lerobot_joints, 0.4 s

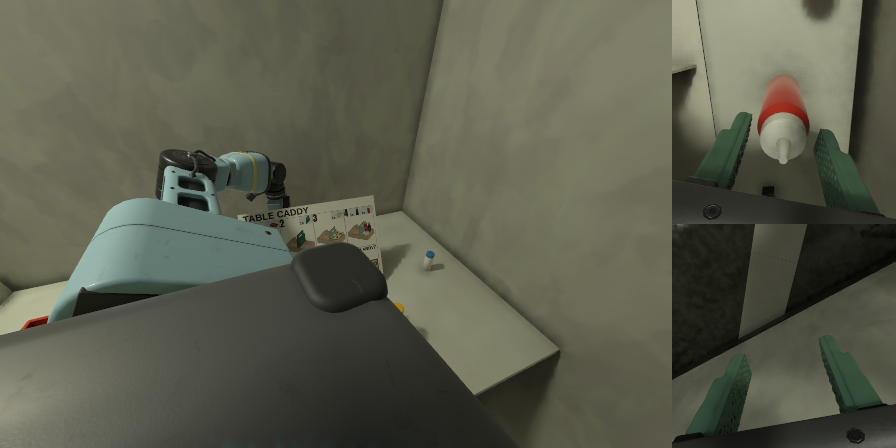R joints 49 108 -38 128 99 -83 51, 271 -474 265, 8 -4 -100, 42 91 -1, 55. L joints 63 99 -82 63 107 -70 -63, 196 791 120, 0 0 -100, 41 91 0, 50. Torso joints 517. Base. Head 62 35. Camera 53 78 609, 39 72 -57, 88 -47 0
{"right_j1.pos": 49.1, "right_j2.pos": 107.7, "right_j3.pos": -37.9, "right_j4.pos": 128.1, "right_j5.pos": 99.3, "right_j6.pos": -83.0, "right_j7.pos": 51.4, "right_grip.pos": 50, "left_j1.pos": 63.1, "left_j2.pos": 99.1, "left_j3.pos": -81.7, "left_j4.pos": 62.7, "left_j5.pos": 107.1, "left_j6.pos": -69.9, "left_j7.pos": -63.0, "left_grip.pos": 45, "t1.pos": 517.2, "forward.pos": 0.0, "left.pos": 0.0, "turn_left.pos": 0.0, "pan.pos": 61.9, "tilt.pos": 35.0}

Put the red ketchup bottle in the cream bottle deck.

{"right_j1.pos": 49.1, "right_j2.pos": 107.8, "right_j3.pos": -37.9, "right_j4.pos": 128.1, "right_j5.pos": 99.3, "right_j6.pos": -83.0, "right_j7.pos": 51.4, "right_grip.pos": 50, "left_j1.pos": 63.0, "left_j2.pos": 99.0, "left_j3.pos": -81.8, "left_j4.pos": 62.7, "left_j5.pos": 107.1, "left_j6.pos": -69.7, "left_j7.pos": -63.0, "left_grip.pos": 9, "t1.pos": 517.2, "forward.pos": 0.0, "left.pos": -0.1, "turn_left.pos": 0.0, "pan.pos": 61.9, "tilt.pos": 35.0}
